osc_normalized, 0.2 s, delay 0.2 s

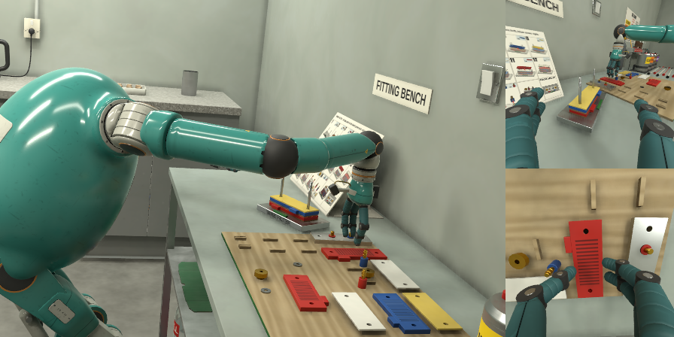R 600 -441 66, 0 1 -100, 35 94 1, 39, tips 0 -28 147, 12 26 147, -12 29 147. L 559 19 129, 42 -90 -8, -91 -42 0, 126, tips 0 75 145, 12 -74 147, -12 -74 147. Base. Camera -479 -1547 583, 54 80 -24, 84 -53 11

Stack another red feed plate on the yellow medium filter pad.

[-0.001, -0.005, -0.028, -0.013, 0.003, 0.014, 0.01, 0.000, 0.000, 0.000, 0.000, 0.000, 0.000, 0.000, 0.000, 0.000, 0.000, 0.000, 0.000, 0.000, 0.000, 0.000, -1.00, 0.000, 0.000, 0.000, 0.000, 0.000, 0.000, 0.000, 0.000, 0.000, 0.000, 0.000, 0.000]
